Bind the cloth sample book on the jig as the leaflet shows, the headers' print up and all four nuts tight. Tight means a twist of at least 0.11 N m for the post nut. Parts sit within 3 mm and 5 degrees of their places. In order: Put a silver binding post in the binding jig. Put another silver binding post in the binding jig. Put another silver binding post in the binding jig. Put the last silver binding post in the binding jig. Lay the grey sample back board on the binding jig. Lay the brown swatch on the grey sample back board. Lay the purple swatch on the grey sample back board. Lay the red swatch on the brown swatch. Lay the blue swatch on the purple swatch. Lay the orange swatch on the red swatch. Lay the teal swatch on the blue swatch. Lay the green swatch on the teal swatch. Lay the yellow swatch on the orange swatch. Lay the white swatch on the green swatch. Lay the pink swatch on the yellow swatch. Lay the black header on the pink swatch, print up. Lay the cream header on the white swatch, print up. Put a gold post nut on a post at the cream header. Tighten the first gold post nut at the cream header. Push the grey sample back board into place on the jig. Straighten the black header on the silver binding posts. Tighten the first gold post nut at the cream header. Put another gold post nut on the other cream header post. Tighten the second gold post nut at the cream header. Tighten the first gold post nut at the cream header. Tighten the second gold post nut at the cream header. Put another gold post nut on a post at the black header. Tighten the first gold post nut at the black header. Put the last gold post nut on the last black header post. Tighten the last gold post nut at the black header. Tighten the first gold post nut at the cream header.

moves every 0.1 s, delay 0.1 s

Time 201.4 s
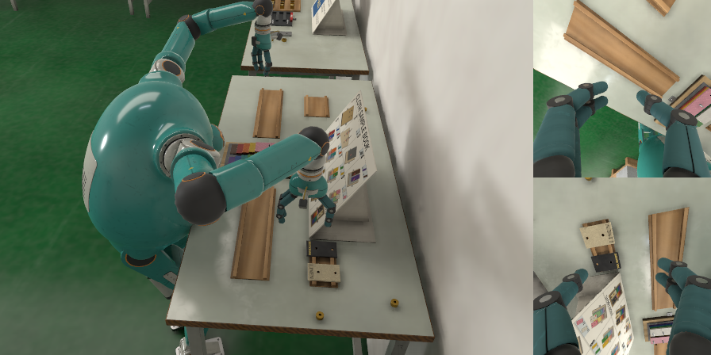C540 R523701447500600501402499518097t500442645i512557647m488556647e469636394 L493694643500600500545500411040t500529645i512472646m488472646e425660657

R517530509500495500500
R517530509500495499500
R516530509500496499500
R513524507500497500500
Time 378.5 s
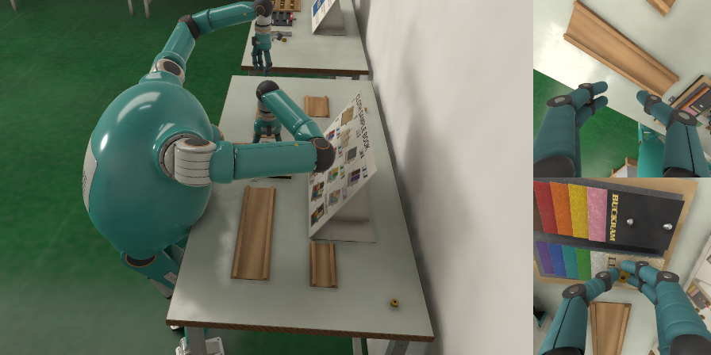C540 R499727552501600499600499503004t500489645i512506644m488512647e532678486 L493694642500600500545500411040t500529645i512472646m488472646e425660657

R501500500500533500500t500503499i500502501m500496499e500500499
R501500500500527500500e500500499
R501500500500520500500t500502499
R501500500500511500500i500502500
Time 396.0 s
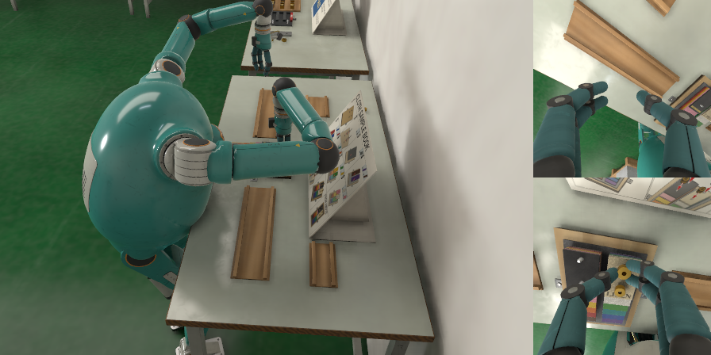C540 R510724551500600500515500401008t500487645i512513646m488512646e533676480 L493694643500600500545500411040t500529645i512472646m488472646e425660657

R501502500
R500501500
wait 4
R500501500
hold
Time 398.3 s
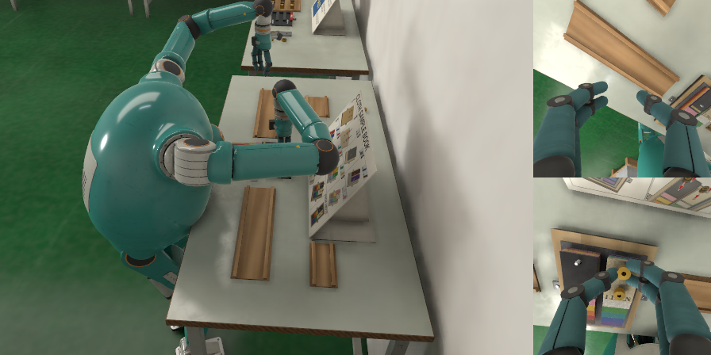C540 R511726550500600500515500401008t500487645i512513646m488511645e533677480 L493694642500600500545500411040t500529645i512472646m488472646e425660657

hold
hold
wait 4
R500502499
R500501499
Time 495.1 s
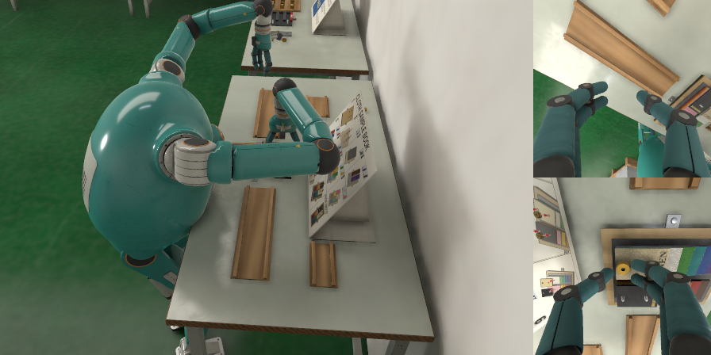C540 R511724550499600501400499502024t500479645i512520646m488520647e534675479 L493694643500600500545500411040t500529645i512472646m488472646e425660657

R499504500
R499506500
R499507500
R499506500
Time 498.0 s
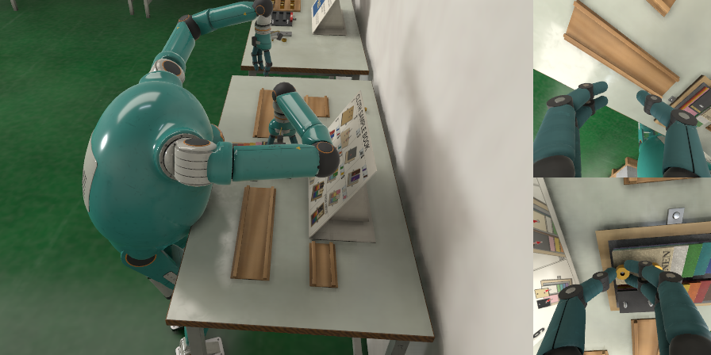C540 R510727550500600501401499512009t500485645i512511645m488511646e533678479 L493694643500600500545500411040t500529645i512472646m488472646e425660657

R499500500500517500500
R498499500500516500500
R499499500500510500500
hold
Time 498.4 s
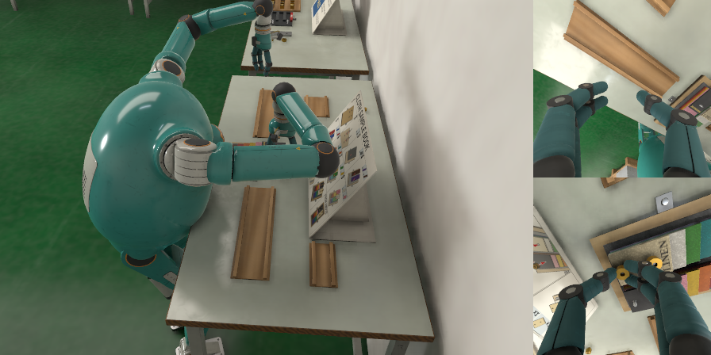C540 R510727550500600501407500536008t500485645i512510645m488511646e533678479 L493694642500600500545500411040t500529645i512472646m488472646e425660657

Rt500515493i500494497m500489495
hold
R499499501500502500500
R499500501500507500500
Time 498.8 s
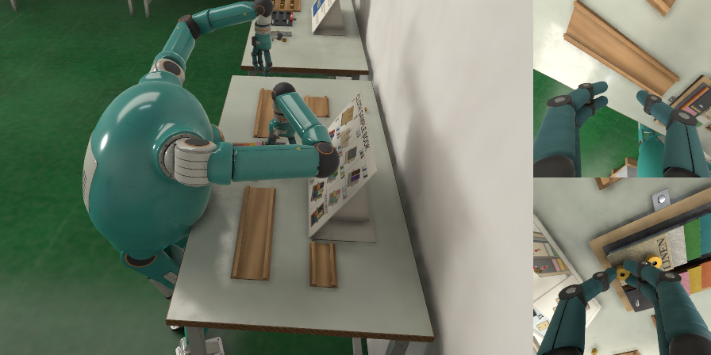C540 R510727550500600501408500539008t500485645i512510645m488511646e533678479 L493694642500600500545500411040t500529645i512472646m488472646e425660657

R499500501500513500500
R499500501500516500500
R499500501500515500500
R499500501500509500500
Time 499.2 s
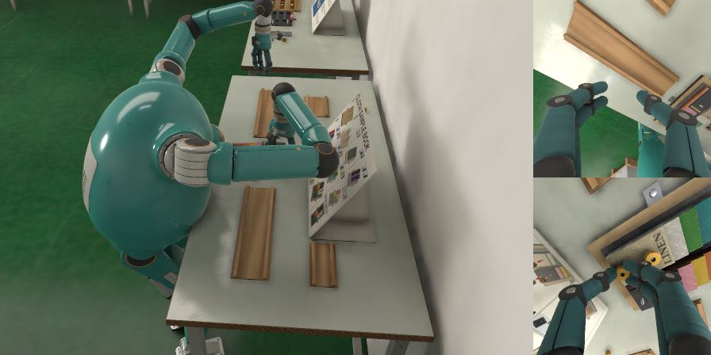C540 R510727550500600500416500554008t500485645i512509645m488511646e533678479 L493694642500600500545500411040t500529645i512472646m488472646e425660657

hold
Ri500496498
hold
R499499501501502500500
R499499500501507500500
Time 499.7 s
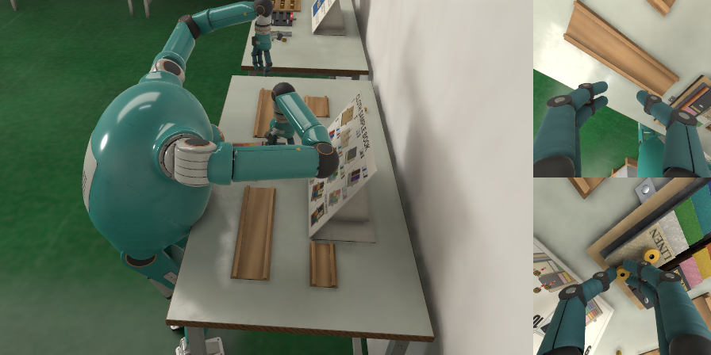C540 R510727550500600500420500560008t500485645i512509645m488511646e533679479 L493694642500600500545500411040t500529645i512472646m488472646e425660657

R499499500500513500500
R499499501500516500500
R499499501500516500500
R498499501500510500500t500515493i500497499m500487494
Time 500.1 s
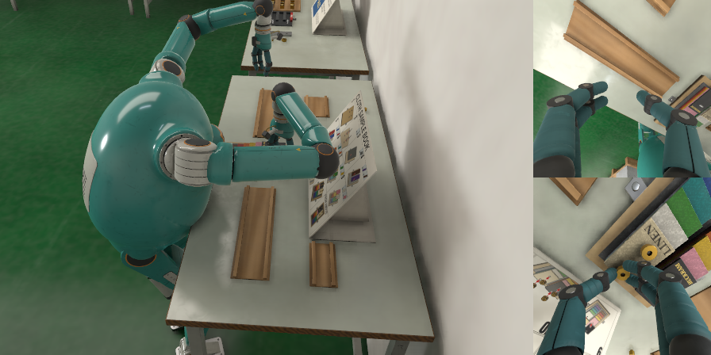C540 R510727550500600501431500572008t500485645i512509644m488512646e533679479 L493694643500600500545500411040t500529645i512472646m488472646e425660657

hold
R499499501
hold
R499499501500502500500
R499500501500507500500
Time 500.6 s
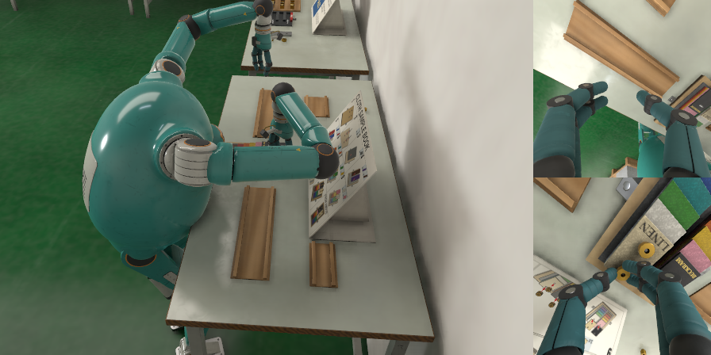C540 R510727549500600501437500577008t500485645i512508644m488513646e533679479 L493694642500600500545500411040t500529645i512472646m488472646e425660657

R499500501500513500500
R499499501500516500500i500499500m500485494e500497500
R499499501500516500500
R500499501500510500500
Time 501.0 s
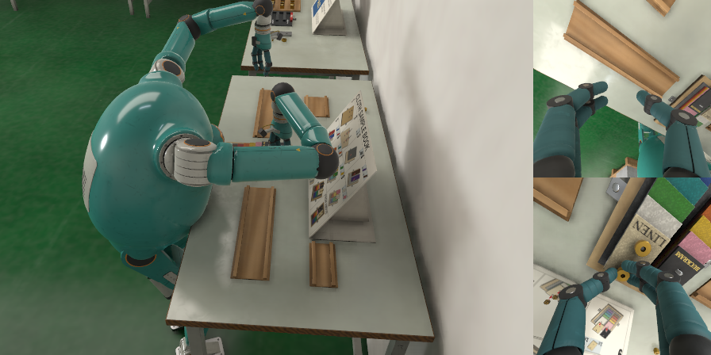C540 R510727549500600500450500587008t500486645i512507644m488513646e533679479 L493694642500600500545500411040t500529645i512472646m488472646e425660657

Ri500501501m500483493
hold
hold
Rt500519491i500497499m500480491
Rt500520490i500496498m500479490
Rt500521490i500495498m500478490
Ri500496498m500477489
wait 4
R500499501500506500500i500497499
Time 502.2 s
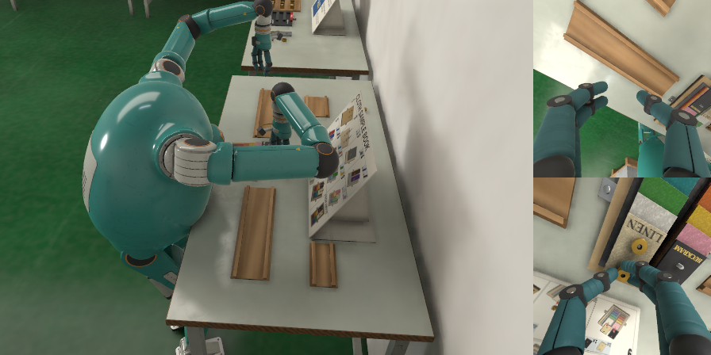C540 R510727549500600500458500591006t500486644i512506644m488513647e533679479 L493694642500600500545500411040t500529645i512472646m488472646e425660657

R500499501500512500500
R500500501500514500500
R500500501500513500500
R499499501500509500500
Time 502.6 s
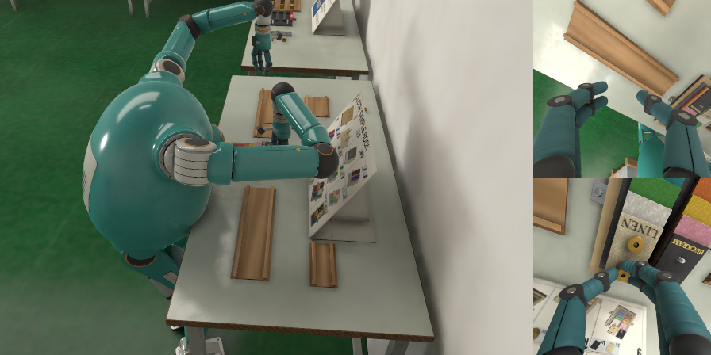C540 R510727549500600500470500596006t500487644i512506644m488513647e533679479 L493694642500600500545500411040t500529645i512472646m488472646e425660657

hold
Ri500499500m500476489
hold
R500499502500501500500
R500500502500506500500
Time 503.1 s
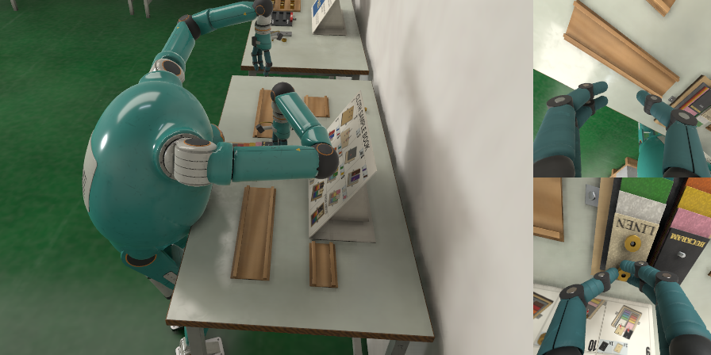C540 R510727549500600500478500598005t500487644i512505644m488513647e533679479 L493694642500600500545500411040t500529645i512472646m488472646e425660657

R500500501501511500500
R499499501501513500500
R499499501500513500500
R500500502500509500500i500501501m500476488
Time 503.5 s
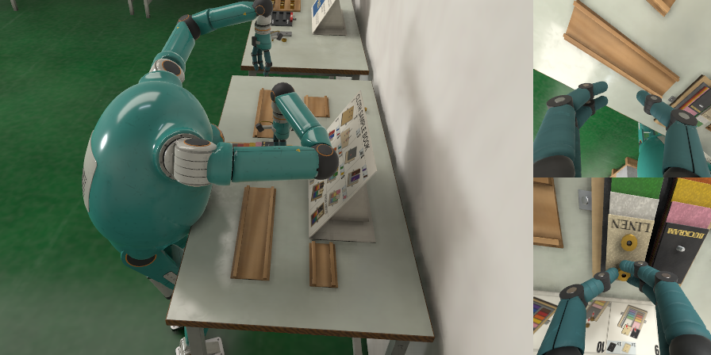C540 R510727549500600501491499600005t500487644i512505644m488513647e533679479 L493694642500600500545500411040t500529645i512472646m488472646e425660657

hold
hold
R500500501
Rt500519491i500504501m500480491
R499500501t500516493i500506502m500482492
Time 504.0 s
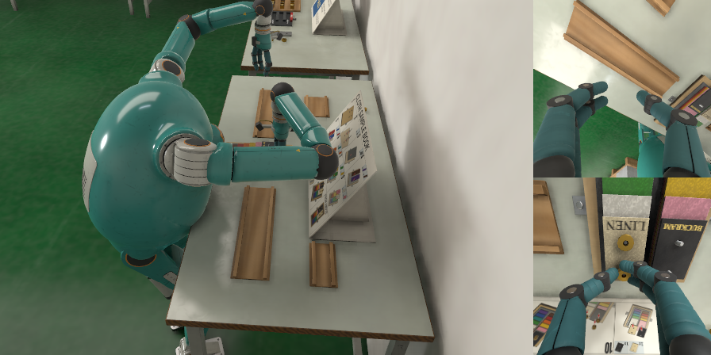C540 R510727549500600501498499600005t500487644i512504645m488514647e533680479 L493694642500600500545500411040t500529645i512472646m488472646e425660657

R498500500t500512495i500505501m500486494
Rt500504498i500501500m500495498
Rt500499500i500499500m500499500
Rt500498500i500501500m500501500
Rt500497500i500503500m500502500
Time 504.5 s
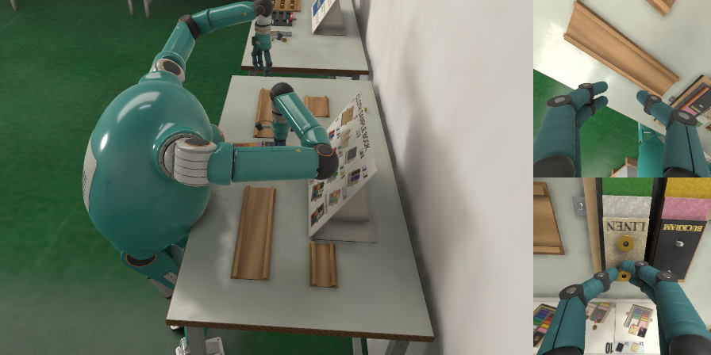C540 R509727549500600501498499600008t500486645i512505644m488516647e533680479 L493694643500600500545500411040t500529645i512472646m488472646e425660657

Rt500496499i500505500m500503499
Rt500493500i500514501m500504499
Rt500495501i500512502
Rt500498501m500502500
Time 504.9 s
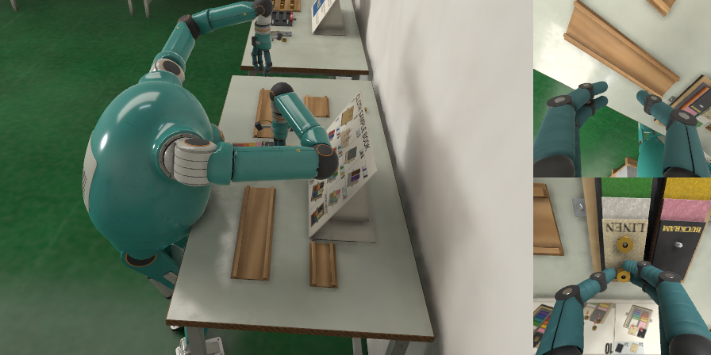C540 R509727549500600501498499600016t500481644i512511645m488519647e533680479 L493694643500600500545500411040t500529645i512472646m488472646e425660657

hold
hold
Rm500499500
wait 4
R500495500
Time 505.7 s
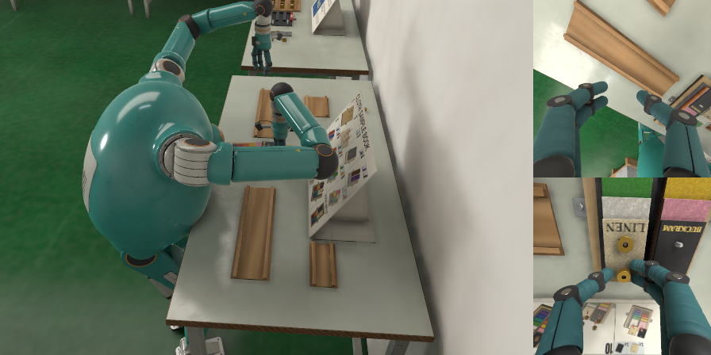C540 R509727549500600501498499600023t500479645i512519646m488520647e533680479 L493694643500600500545500411040t500529645i512472646m488472646e425660657

R499490500
R499489500
R499487499
R497478500e502474502
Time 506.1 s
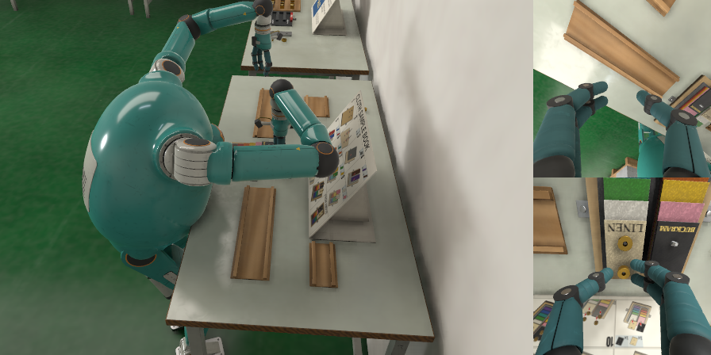C540 R509724549500600501498499600023t500479645i512519646m488520647e533678479 L493694643500600500545500411040t500529645i512472646m488472646e425660657

R495469501e501465504
R493464501e499467505
R493466501e497466504
R496480501e497476502
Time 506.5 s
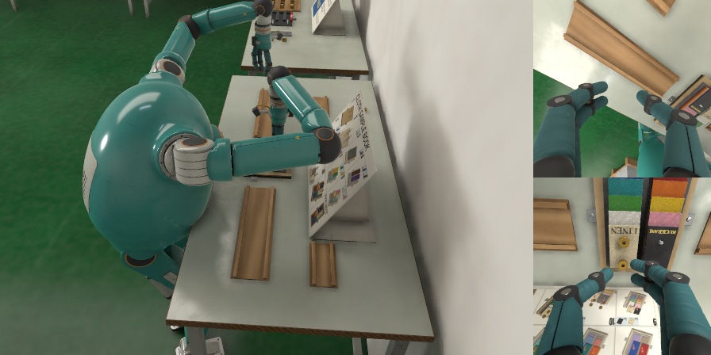C540 R507711549501600501498499600023t500479645i512519646m488520647e533666480 L493694643500600500545500411040t500529645i512472646m488472646e425660657

hold
R500500500
hold
hold
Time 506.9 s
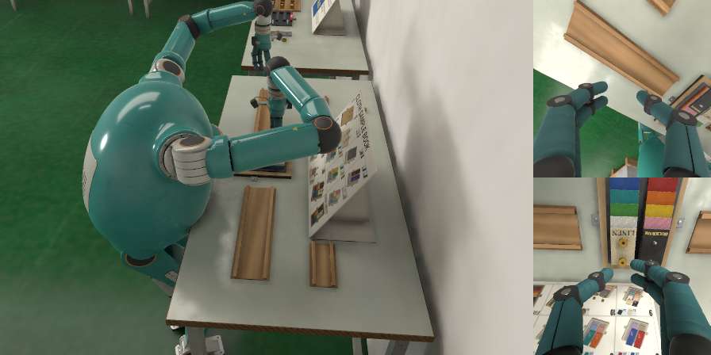C540 R506706550500600501498499600023t500479645i512519646m488520647e533660481 L493694643500600500545500411040t500529645i512472646m488472646e425660657

R500500500 B500502498
B499504495
B499507491
B498510488
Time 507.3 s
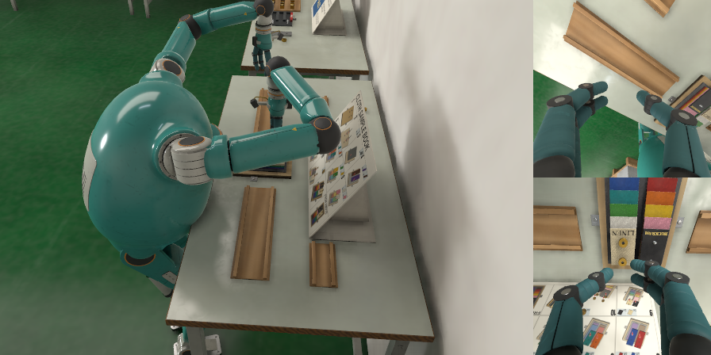C540 R506706550500600501499499600023t500479645i512519646m488520647e532660481 L494694643500600500544500410040t500529645i512472646m488472646e425660658

B498513484
B498515480
B497518477
B496520474
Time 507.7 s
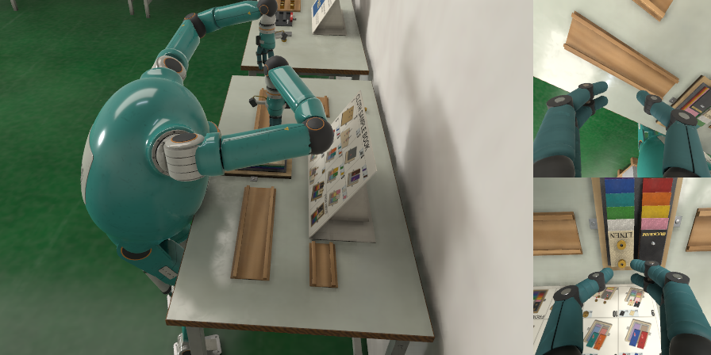C540 R504706550500600501505499600023t500479645i512519646m488520647e528660480 L498694644500600500539500408040t500529645i512472646m488472646e430660662

B496523471
B497525469
B497527466
B496529463
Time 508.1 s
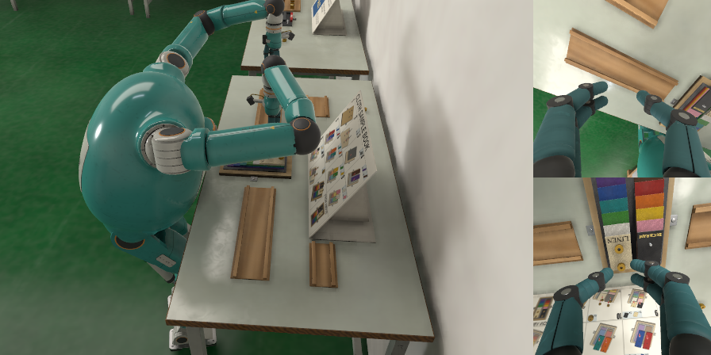C540 R502706552501600501514499599023t500479645i512519646m488520647e520660480 L504694645500600500530500405040t500529645i512472646m488472646e438660669

B495531460
B495533458
B495535457
B495536455
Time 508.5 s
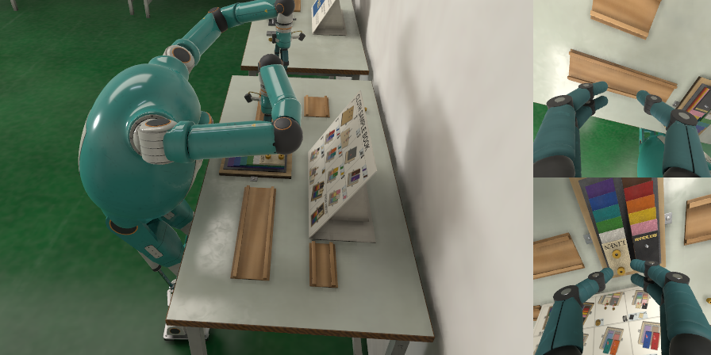C540 R500706554501600501526499597023t500479645i512519646m488520647e509660480 L514694646500600500518500402040t500529645i512472646m488472646e450660678

B496537453
B496537452
B495538452
B494539452
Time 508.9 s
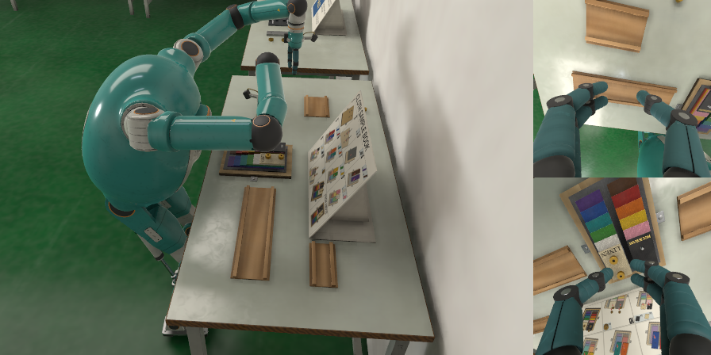C540 R498706557501600501540499592023t500479645i512519646m488520647e496660482 L525694646499600500504500400040t500529645i512472646m488472646e466660687

B495539451
R500500501499500500500 B495539450
B495539450
B495539451
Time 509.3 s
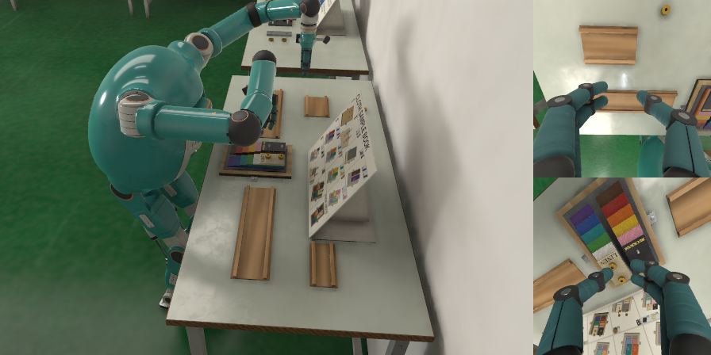C540 R496706560501600500553500585023t500479645i512519646m488520647e482660487 L536694645499600500488500401040t500529645i512472646m488472646e484660694

B495539451
R500500500 B495537453
B495536454
B495535455
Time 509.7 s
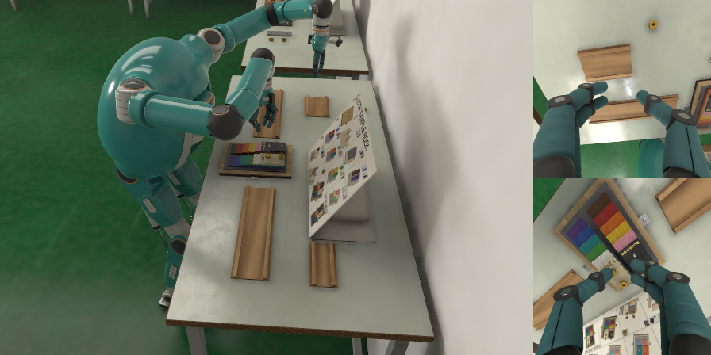C540 R494706564501600500565500576023t500479645i512519646m488520647e470659494 L547694641499600500474500403040t500529645i512472646m488472646e503660697

B495534457
B496533459
B496531461
B496529463
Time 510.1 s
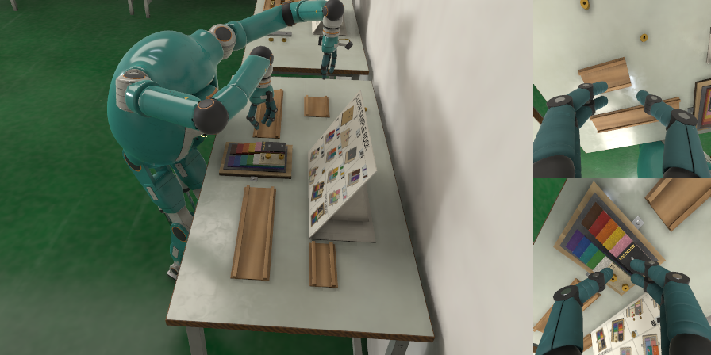C540 R493706567501600500575500567023t500479645i512519646m488520647e460660501 L556694637500600500461500408040t500529645i512472646m488472646e520660698

B496527466
B496525469
B497522472
B497520475
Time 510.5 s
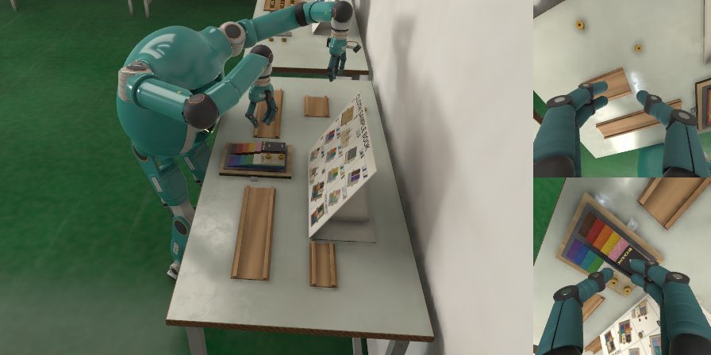C540 R493706570501600499581500559023t500479645i512519646m488520647e453660507 L562694633500600500452500412040t500529645i512472646m488472646e533660697

B497517478
B498514481
B498512484
B498510488
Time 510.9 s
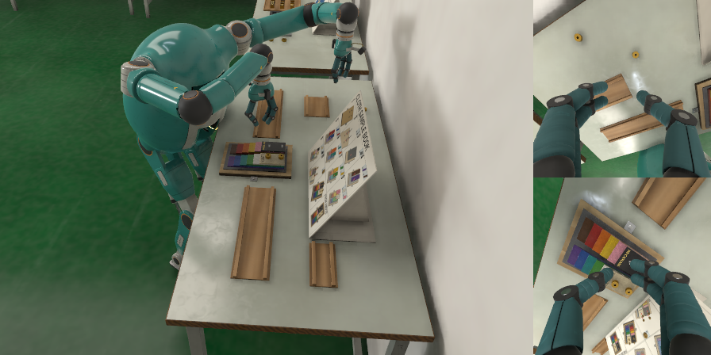C540 R493706571501600499585500553023t500479645i512519646m488520647e449660512 L566694630500600500446500416040t500529645i512472646m488472646e542660696

B499507492
B500504495
hold
hold
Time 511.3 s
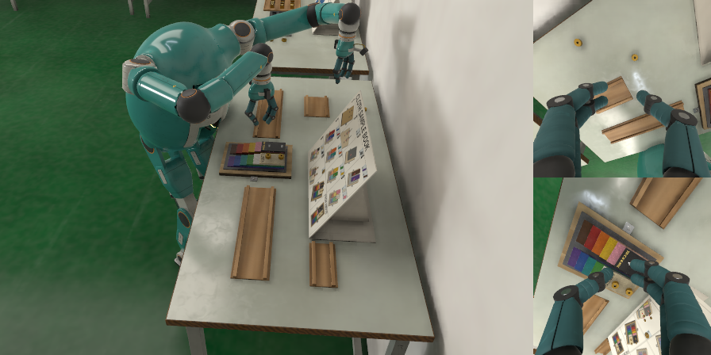C540 R493706572500600499586500551023t500479645i512519646m488520647e447659514 L568694628500600500445500417040t500529645i512472646m488472646e546660695

hold
hold
hold
hold
R497500494500497500500 L500504499500496500500e499497501
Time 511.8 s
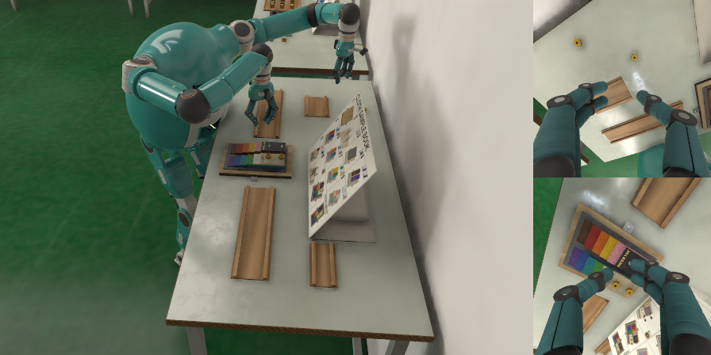C540 R493706571501600499586500551023t500479645i512519646m488520647e447659514 L567694628500600500445500417040t500529645i512472646m488472646e546660695

R494499488500494500500 L500508497500491500500e499495501
R491499481500492500500 L501512496500487500500e500498500
R488501475500490500500 L502517495500483500500
R487499473500488500500 L502516494500481500500
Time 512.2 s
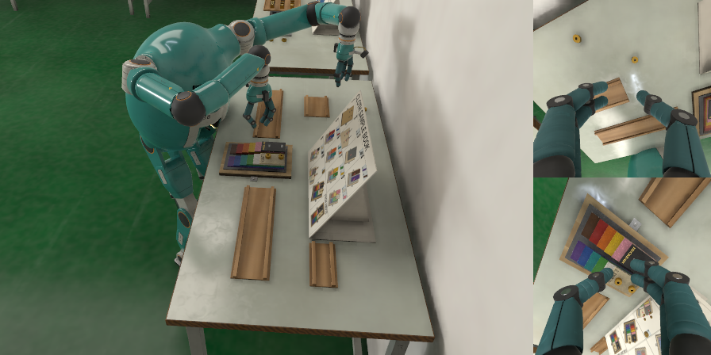C540 R491706567500600500582500558023t500479645i512519646m488520647e443661510 L568697627499600500455500411040t500529645i512472646m488472646e546659695

R486499473500487500500 L501517494500481500500t500499500m500501500
R485500474500488500500 L501519495500482500500
R485500474500488500500e473499487 L501519495500482499500
R486500474500488501500 L501518494500481499500
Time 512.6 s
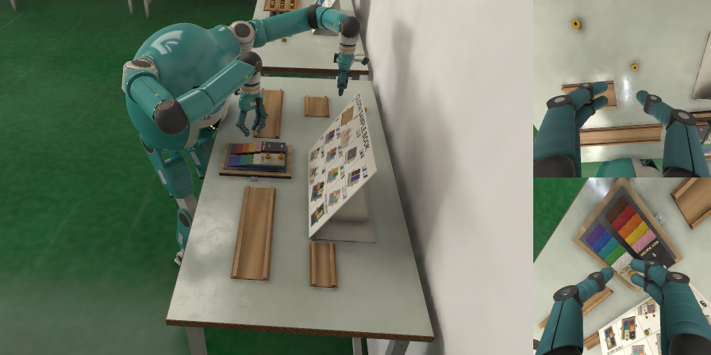C540 R485706555501600500570499572023t500479645i512519646m488520647e432662503 L568705625499600500482500402039t500529645i512472646m488473646e546662694

R486500473500488501500 L501517493500481500500
R486501473500488500500 L501518494500482500500i500501500
R486500473499488500500 L501517494500482500500
R485500474499488500500 L501518495500481500500
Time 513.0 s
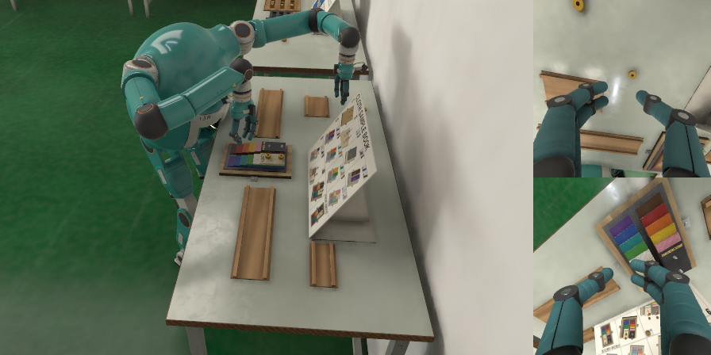C540 R478706543501600500555499584023t500479645i512519646m488520647e420662498 L569713622500600500511500401039t500528645i512472646m488473646e547665693

R486500474500488500500 L501518495500481500500t500499500
R486500473500488500500 L501517494500481500500
R486500473500489500500 L501517494500482499500
R486499474500489500500 L501518494500482499500
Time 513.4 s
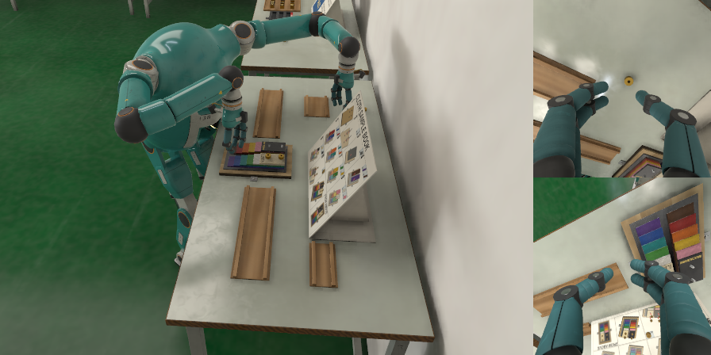C540 R472706531501600500538499592023t500479645i512519646m488520647e407663495 L569721620500600500539500408038t500528645i512473646m488473646e548668691

R485499474499488501500 L501517495500481500500
R486498474499488501500 L501517494499481500500i500501500m500501500
R487498475500488500500e477495500 L501517494499482500500
R489499479500490500500e481495501 L501514496500486500500
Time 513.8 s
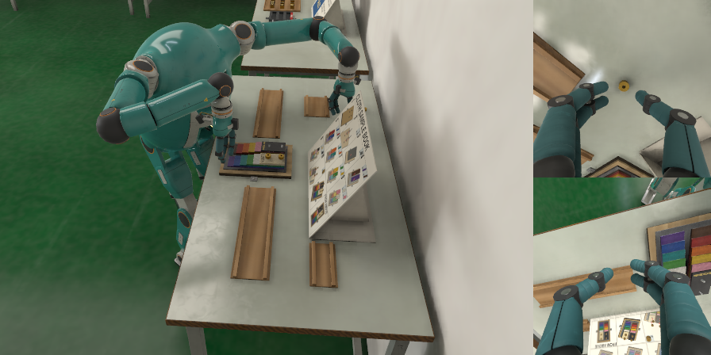C540 R465705520501600500521500598023t500479645i512519646m488520647e396663494 L570728617500600500564500423037t500527645i512473646m488473646e549672689

R492499485500493500500 L501509496500490500500
R497499493 L501504498500494500500
hold
hold
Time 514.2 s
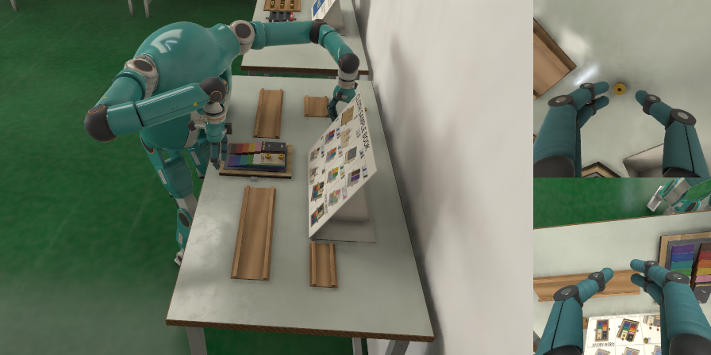C540 R462705513501600501511499599023t500479645i512519646m488520647e390661494 L570733615500600500576500435037t500527645i512474646m488474646e549674687

R500500500
L499500500t500499500
L499503500t500496499i500503500m500503500
L499507500t500497500
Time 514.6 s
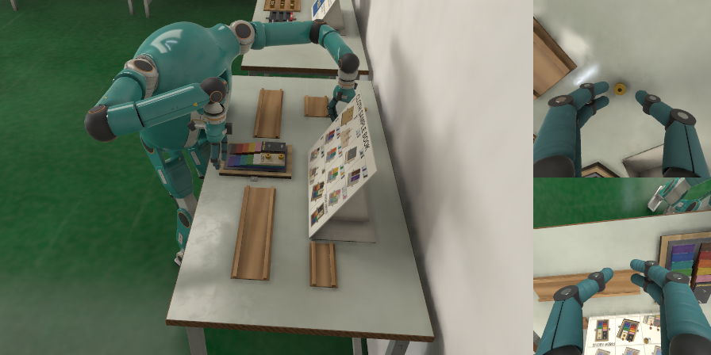C540 R462705513501600500511500599023t500479645i512519646m488520647e390661494 L570733616500600500576500435036t500527645i512474646m488474646e549674687

L499510500t500497500i500502500
L499510501i500502500m500502500
L499508501t500498500i500502500m500502500
L499505501t500499500
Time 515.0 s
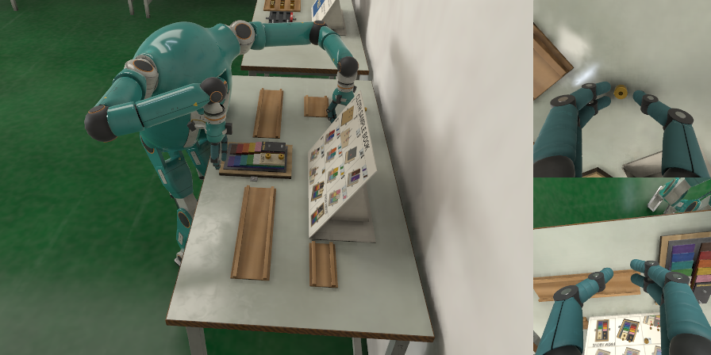C540 R462705513501600500511500599023t500479645i512519646m488520647e390661494 L570737616500600500576500435030t500524645i512476646m488477646e549676688

Lt500496499i500502499m500503499
L500501500t500500501i500500501m500500501
Lt500501500
Li500500501m500499501
Lm500499500
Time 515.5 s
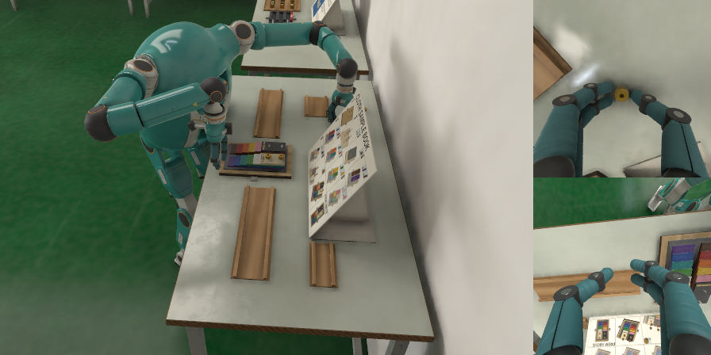C540 R462705513501600500511500599023t500479645i512519646m488520647e390661494 L569738616500600500576500435027t500522645i512478647m488479647e549676688

Li500499500
hold
Lm500499500
L501502499t500497500i500504500m500504500
Lt500490500
hold
Lt500496500i500504500m500505500
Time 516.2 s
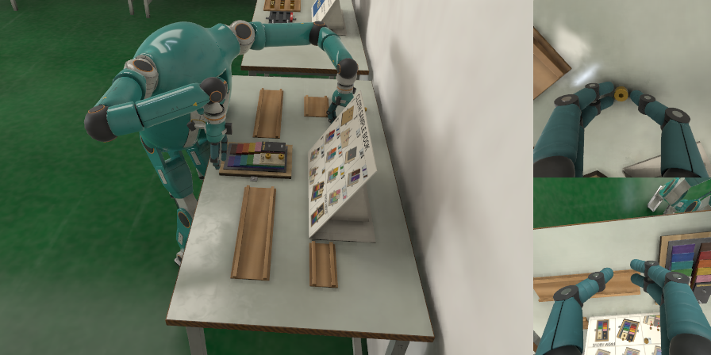C540 R462705513501600500511500599023t500479645i512519646m488520647e390661494 L570738616500600500576500435020t500518645i512481646m488481646e549676688

Lt500497500i500504500
Li500504500m500504500
Li500504500m500504500
Lt500498499i500501499m500501499
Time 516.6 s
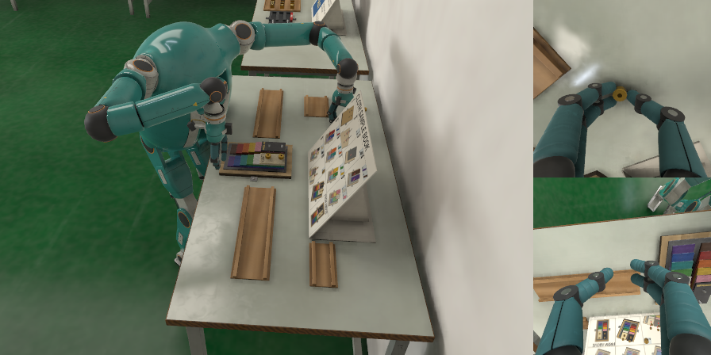C540 R462705513501600500511500599023t500479645i512519646m488520647e390661494 L570738616500600500576500435013t500515645i512484647m488485646e549676688

Lt500494497i500504498m500503498
Lt500490495i500507497m500506497
Lt500491496
Lt500492497i500507498
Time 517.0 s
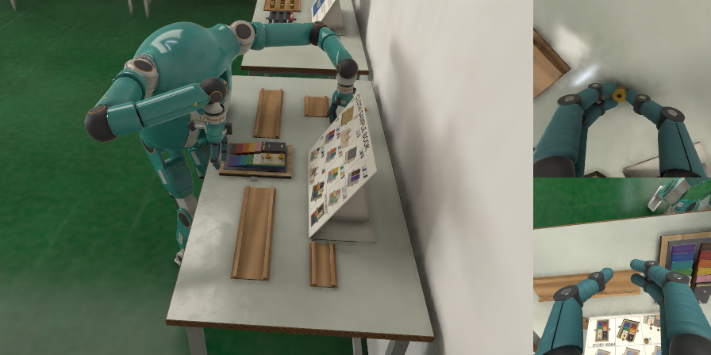C540 R462705513501600500511500599023t500479645i512519646m488520647e390661494 L570738616500600500576500435009t500512644i512485646m488487645e549676688

hold
hold
L500498500
L500495500
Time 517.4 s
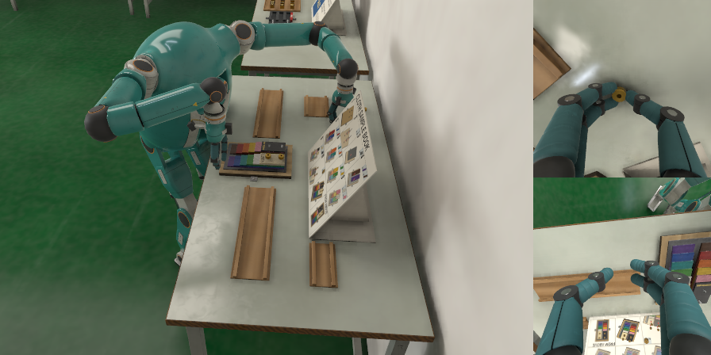C540 R462705513501600500511500599023t500479645i512519646m488520647e390661494 L570738616500600500576500435009t500512644i512485646m488488645e549676688

L500491500
L500488500
L500487500
L500487500
